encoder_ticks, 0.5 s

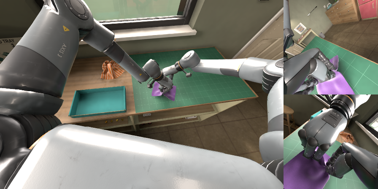R joints 80 48 -112 70 -21 46 86, 567 -79 861, -7 1 -100, -3 100 2, 0, tips 16 32 123, 23 47 124, 6 47 124, -13 47 121. L joints 103 31 -131 101 40 7 52, 483 -80 862, 4 -1 -100, -3 100 -1, 0, tips 15 -34 124, 24 -49 124, 6 -50 126, -13 -49 122. Torso joints 678. Base. Head 10 60. Camera 116 11 1416, 49 9 -87, 17 -98 0
2962,2590,768,2843,1810,2573,3025,0,16,32,123,23,47,124,6,47,124,-13,47,121,3220,2400,557,3195,2498,2123,2635,0,15,-34,124,24,-49,124,6,-50,126,-13,-49,122,678,0,0,2048,2162,2731

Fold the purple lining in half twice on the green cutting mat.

3002,2621,769,2879,1800,2589,3056,1,19,51,117,23,37,120,6,43,121,-13,47,121,3292,2412,536,3229,2510,2147,2667,0,19,-56,117,23,-39,120,6,-41,122,-13,-47,121,679,0,0,2048,2160,2730
